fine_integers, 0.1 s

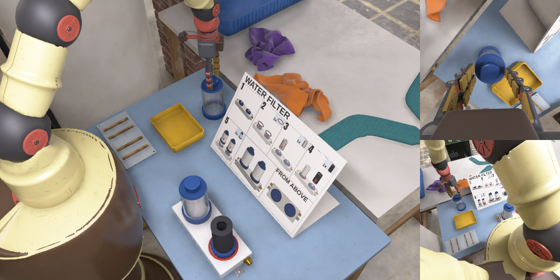R 555 350 170, 0 -1 -100, -48 -88 1, 66. Camera 250 -620 1134, 17 59 -79, 93 -35 -6
55496,34973,16961,30388,-7741,21,6563

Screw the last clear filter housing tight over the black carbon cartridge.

55507,34929,16589,30408,-7745,53,6560
